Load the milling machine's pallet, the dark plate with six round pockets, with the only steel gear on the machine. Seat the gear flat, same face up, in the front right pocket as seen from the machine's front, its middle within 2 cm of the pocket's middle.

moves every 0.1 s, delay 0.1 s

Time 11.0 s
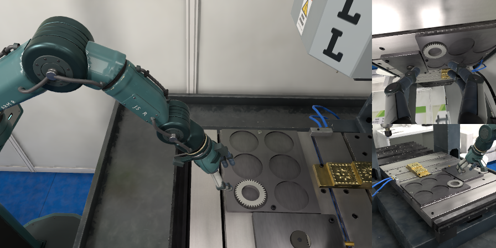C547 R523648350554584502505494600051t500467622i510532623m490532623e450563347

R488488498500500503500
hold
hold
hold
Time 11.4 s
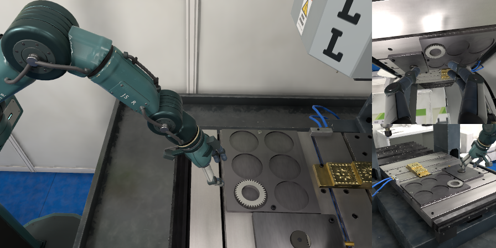C547 R519644350552586502506494600051t500467622i510532623m490532623e446556347

R498499499
Rt500492500i500509500m500508500
Rt500483500i500517500m500517500
Rt500482500i500518500m500518500
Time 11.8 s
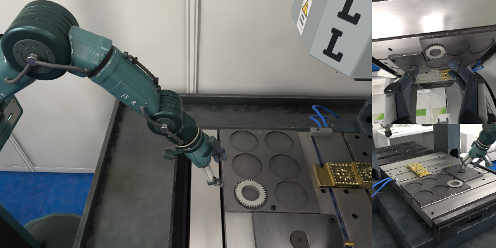C547 R518644350552586502506494600058t500463622i510536623m490536624e446556347

hold
hold
hold
hold
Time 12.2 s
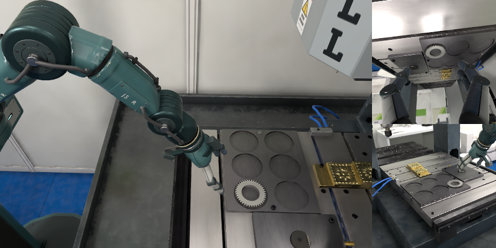C547 R519644350551586502506494600088t500449622i510550623m490551624e446556347

hold
hold
hold
hold
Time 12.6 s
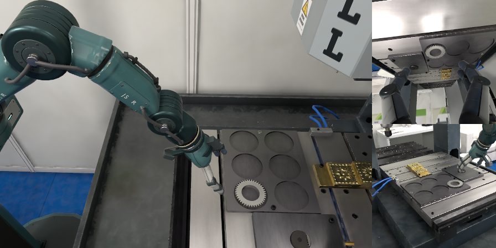C547 R518644350552586502506494600088t500448622i510551623m490551623e446556347

hold
hold
hold
hold
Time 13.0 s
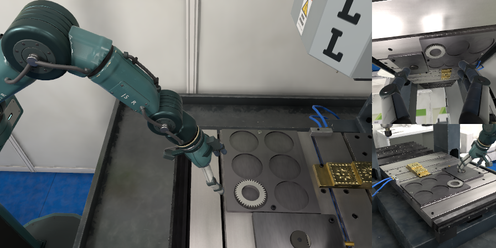C547 R519644350552586502506494600089t500448622i510551623m490551623e446556347

done
